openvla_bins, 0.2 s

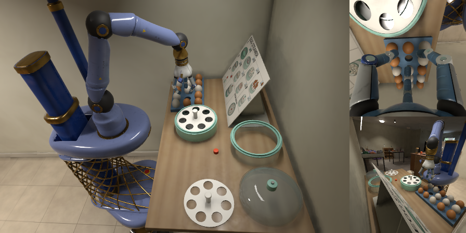R 53 -135 1105, 13 73 67, -78 -34 52, 45, tips 0 -31 146, 27 15 146, -26 15 146. Base. Camera 780, -13 -73 -67

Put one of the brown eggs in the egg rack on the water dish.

128 132 141 126 123 123 81 128 128 128 128 128 128 128 128 128 128 128 128
